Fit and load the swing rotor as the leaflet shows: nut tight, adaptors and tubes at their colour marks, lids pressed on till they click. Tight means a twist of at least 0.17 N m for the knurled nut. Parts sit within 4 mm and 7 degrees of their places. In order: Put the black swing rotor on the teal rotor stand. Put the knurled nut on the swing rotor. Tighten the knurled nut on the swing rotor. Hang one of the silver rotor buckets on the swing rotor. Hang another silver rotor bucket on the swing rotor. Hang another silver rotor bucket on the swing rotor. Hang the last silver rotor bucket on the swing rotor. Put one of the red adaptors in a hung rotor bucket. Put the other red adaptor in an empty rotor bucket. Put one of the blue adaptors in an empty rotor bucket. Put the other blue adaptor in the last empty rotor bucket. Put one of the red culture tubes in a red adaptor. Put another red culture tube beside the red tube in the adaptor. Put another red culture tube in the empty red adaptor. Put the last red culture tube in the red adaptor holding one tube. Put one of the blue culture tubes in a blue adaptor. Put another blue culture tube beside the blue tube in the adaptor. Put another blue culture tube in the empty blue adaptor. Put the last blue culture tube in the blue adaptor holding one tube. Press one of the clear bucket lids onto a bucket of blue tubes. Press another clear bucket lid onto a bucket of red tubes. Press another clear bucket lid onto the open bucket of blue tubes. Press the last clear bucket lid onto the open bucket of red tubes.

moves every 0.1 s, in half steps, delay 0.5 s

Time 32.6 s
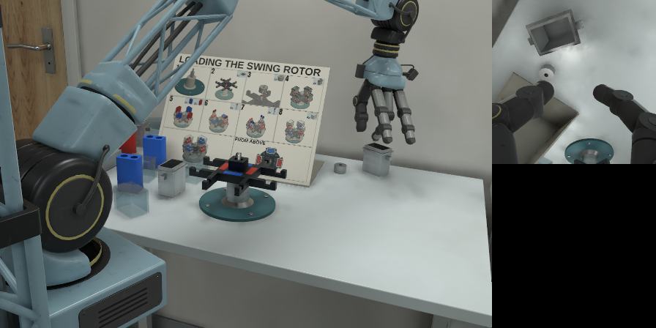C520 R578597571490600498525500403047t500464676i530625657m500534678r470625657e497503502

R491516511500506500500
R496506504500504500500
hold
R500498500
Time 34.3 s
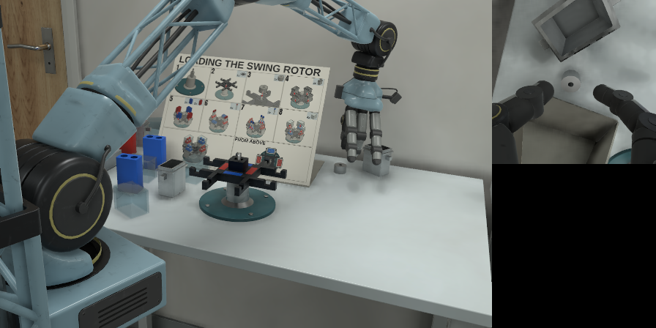C520 R571610578489599499507500400047t500464676i530625657m500534678r470625657e495507507

R496510501
R496510501
R496510501
R496510501
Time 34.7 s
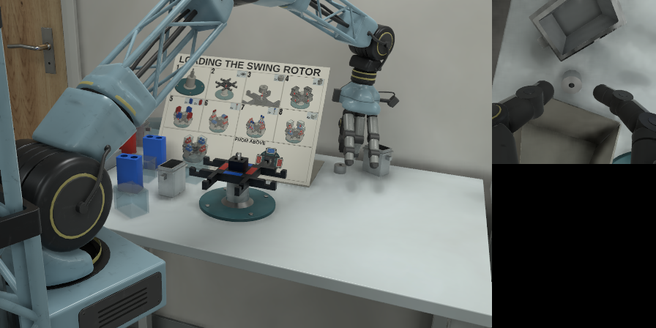C520 R570613578489599499507500400047t500464676i530625657m500534678r470625657e494507508

R494510500
R494510500
R496510501
R497510503
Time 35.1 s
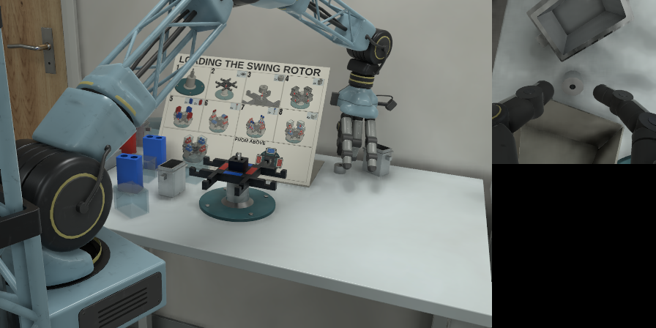C520 R569615579489599499507500400047t500464676i530625657m500534678r470625657e494507508

R497510503
R497510500
R497510500
R497512500
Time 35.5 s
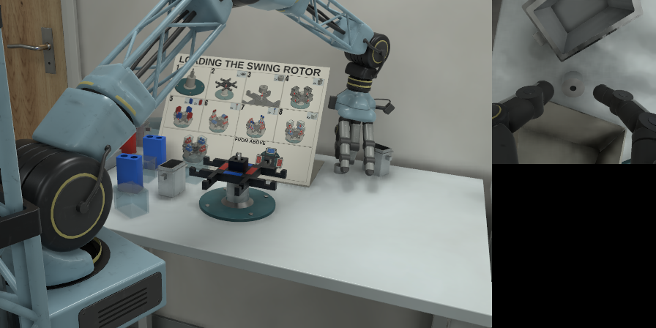C520 R568617579489599499507500400047t500464676i530625657m500534678r470625657e494507509

R497512500
R497508500
R500504500
R500502500
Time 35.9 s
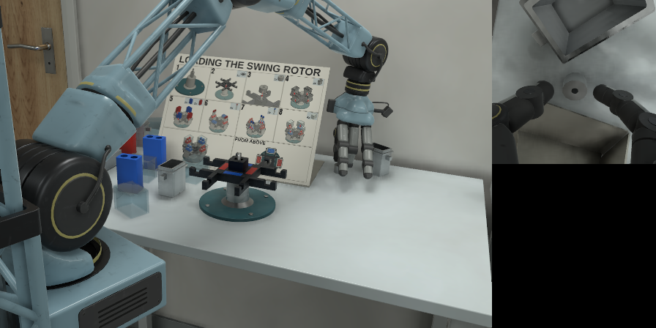C520 R567620579489599499507500400047t500464676i530625657m500534678r470625657e494508509

hold
hold
Rt500502500m500498500
Rt500505500m500495500
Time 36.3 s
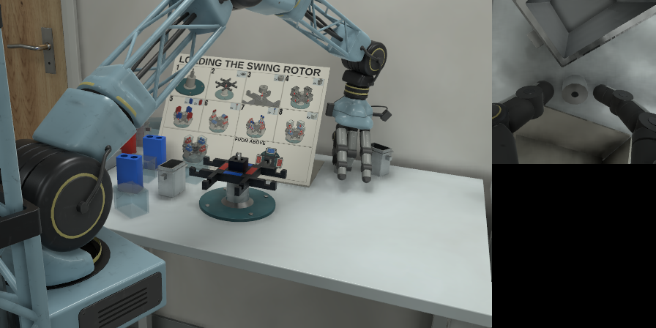C520 R567622579489599499507500400047t500464676i530625657m500534678r470625657e494509510

hold
Rt500505500m500495500
Rt500505500m500495500
Rt500505500
Rt500505500m500496500
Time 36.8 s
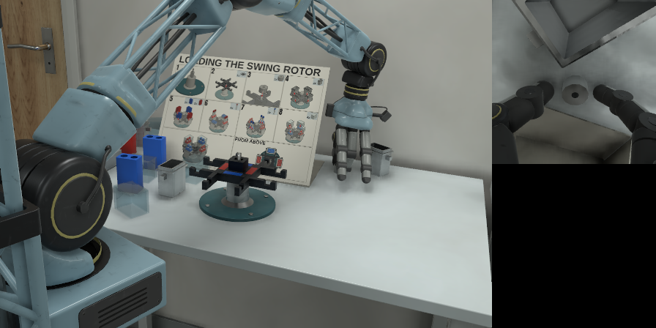C520 R567622579489599499507500400044t500465676i530625657m500532678r470625657e494509510

Rt500505500m500501500
Rt500505500m500501500
Rt500501500m500499500
Rt500502499i500498502m500493499r500498502
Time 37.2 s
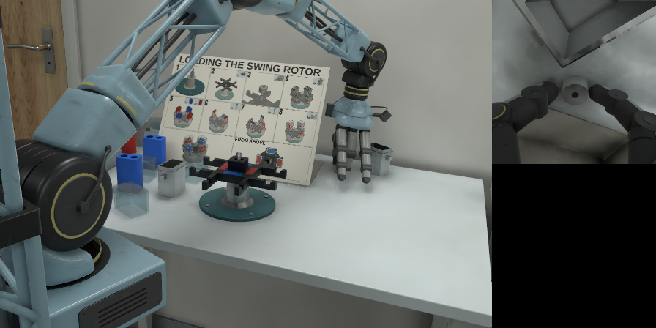C520 R567622579489599499507500400033t500471676i530625657m500527678r470625657e494509510

Rt500503499i500493506m500491498r500493506
hold
Rt500505499i500492506r500492506
Ri500492506m500493498r500492506
Ri500492506r500492506
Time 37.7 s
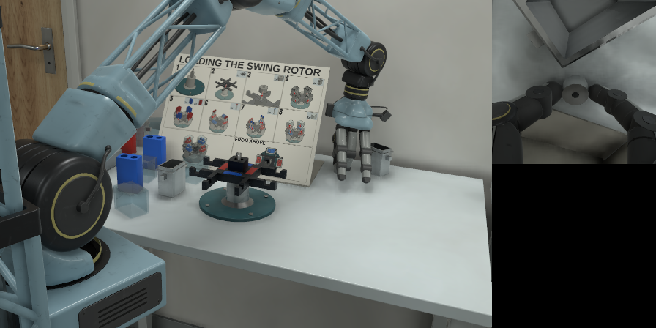C520 R567622579489599499507500400029t500474676i530625657m500527678r470625657e494509510

Ri500492505r500492505
Rt500505498i500492505m500492498r500492505
R501494499t500506498i500493504r500493504
R504486496i500492505r500492505
